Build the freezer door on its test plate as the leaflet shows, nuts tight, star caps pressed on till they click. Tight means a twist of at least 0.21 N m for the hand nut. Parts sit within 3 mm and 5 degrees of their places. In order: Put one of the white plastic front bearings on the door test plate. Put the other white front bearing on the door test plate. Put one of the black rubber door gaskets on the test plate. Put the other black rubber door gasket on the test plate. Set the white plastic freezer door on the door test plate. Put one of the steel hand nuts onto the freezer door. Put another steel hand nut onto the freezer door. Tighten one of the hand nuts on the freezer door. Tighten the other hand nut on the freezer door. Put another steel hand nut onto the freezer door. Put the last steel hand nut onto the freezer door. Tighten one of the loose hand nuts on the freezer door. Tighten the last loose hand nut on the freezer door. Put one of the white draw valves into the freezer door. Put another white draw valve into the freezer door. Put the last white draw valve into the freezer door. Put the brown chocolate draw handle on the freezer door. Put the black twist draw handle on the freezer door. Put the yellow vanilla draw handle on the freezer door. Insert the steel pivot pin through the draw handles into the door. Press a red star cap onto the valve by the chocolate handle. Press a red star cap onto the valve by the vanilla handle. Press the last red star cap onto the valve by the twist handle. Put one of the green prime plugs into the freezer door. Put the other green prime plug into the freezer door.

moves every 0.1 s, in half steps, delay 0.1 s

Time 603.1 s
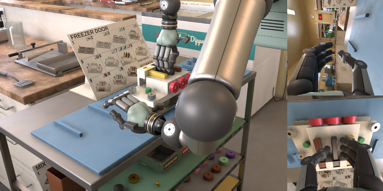C525 R521606543495600494435493424025t500478644i523521646m500521646r477521646e580499582 L473611465425500566500600500014t500517645i523485647m500485647r477485647e523562363

R504508501
R504504501
hold
hold
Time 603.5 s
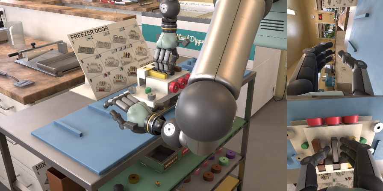C525 R521608544495600494435493424025t500478644i523521646m500521646r477521646e579500582 L473610465425500566500600500014t500517645i523485647m500485647r477485647e523562363

Ri500499500m500499500
Rt500504500i500496500m500496500r500496500
Ri500496500
Ri500496500m500496500r500496500
Rt500503500i500496500m500496500r500497500
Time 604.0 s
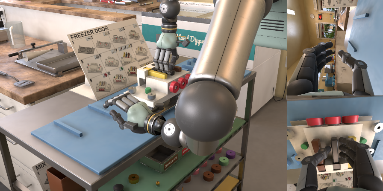C525 R521608543495600494435493424019t500481644i523518646m500518646r477517646e579500582 L473611465425500566500600500014t500517645i523485647m500485647r477485647e523562363

Rt500501500i500499500m500499500r500499500
Rt500504499i500498500m500498500r500498500
Ri500498499m500498499
R502498500t500505498
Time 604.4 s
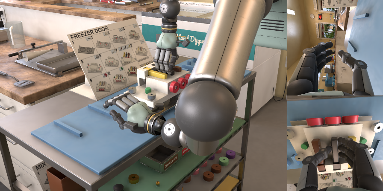C525 R521608544495600494435493424016t500482644i523516647m500516647r477516646e579500582 L473611465425500566500600500014t500517645i523485647m500485647r477485647e523562363

R500496498500504500500t500504499i500497499m500498499r500498499
R498496498500506500500
hold
Rt500503500i500499500
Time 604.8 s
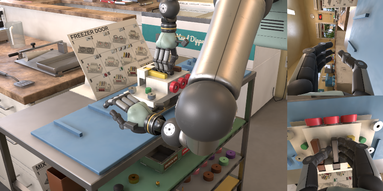C525 R520608543495600494433493426014t500483644i523515646m500515646r477515646e579500581 L473611465425500566500600500014t500517645i523485647m500485647r477485647e523562363

Rt500501500m500500501r500500501
Rt500499500i500501500m500501500r500501500
Ri500501500m500501500r500501500
Rt500499500i500501500m500501500r500501500
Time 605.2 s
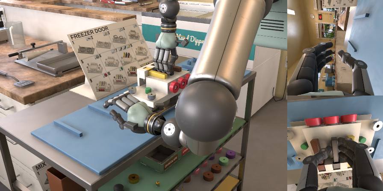C525 R520608543495600494433493426017t500482645i523516646m500516646r477516646e579500581 L473611465425500566500600500014t500517645i523485647m500485647r477485647e523562363

Rt500498500i500502500m500502500r500502500
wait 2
Ri500501500m500501500r500502500
Rt500499500i500501500m500501500
Ri500501500m500501500
